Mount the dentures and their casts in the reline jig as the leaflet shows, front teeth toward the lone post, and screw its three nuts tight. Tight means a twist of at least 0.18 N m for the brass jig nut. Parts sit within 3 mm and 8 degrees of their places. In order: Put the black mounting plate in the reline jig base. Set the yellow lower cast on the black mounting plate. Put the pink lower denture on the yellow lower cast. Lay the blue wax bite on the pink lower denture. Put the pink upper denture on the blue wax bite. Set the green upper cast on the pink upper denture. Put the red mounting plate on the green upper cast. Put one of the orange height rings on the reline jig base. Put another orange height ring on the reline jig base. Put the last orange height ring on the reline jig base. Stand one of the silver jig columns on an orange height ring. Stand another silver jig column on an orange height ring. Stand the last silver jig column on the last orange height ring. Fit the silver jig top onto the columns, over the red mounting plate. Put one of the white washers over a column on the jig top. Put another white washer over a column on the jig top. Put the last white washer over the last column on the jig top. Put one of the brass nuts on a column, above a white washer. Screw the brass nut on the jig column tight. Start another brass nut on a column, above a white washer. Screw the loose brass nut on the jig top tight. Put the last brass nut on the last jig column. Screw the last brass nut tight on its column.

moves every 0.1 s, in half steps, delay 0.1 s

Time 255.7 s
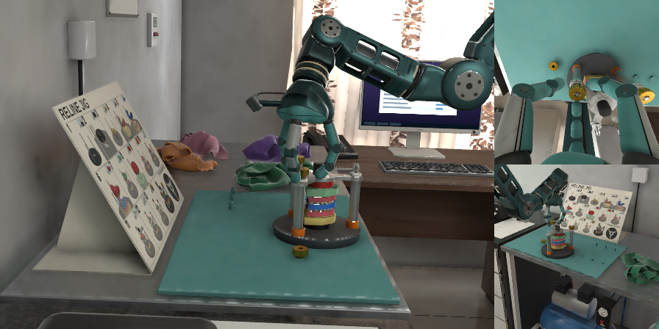C513 R527562509500600500546500589043t500469652i525514652m474515652e598522523

R502498500
hold
hold
R498500500
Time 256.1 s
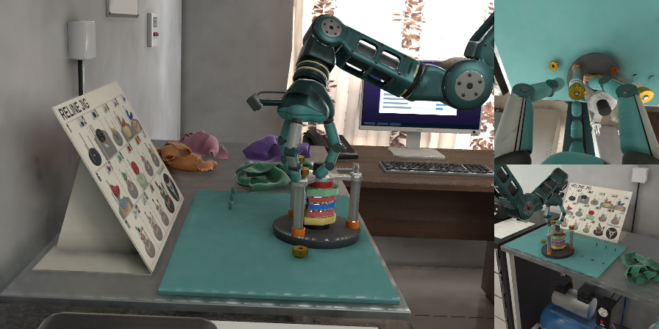C513 R527561509500600500546500589045t500469652i527515653m474515652e598522523

hold
hold
hold
R518498512
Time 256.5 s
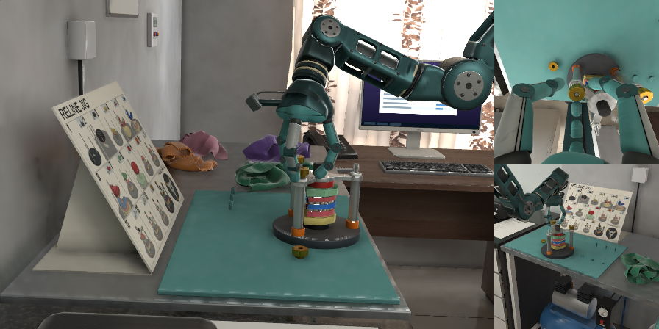C513 R527561509500600500546500589045t500469652i527516653m474515652e598522523

R530498524
R514500520
R488500512t500501500
R476500516t500504499
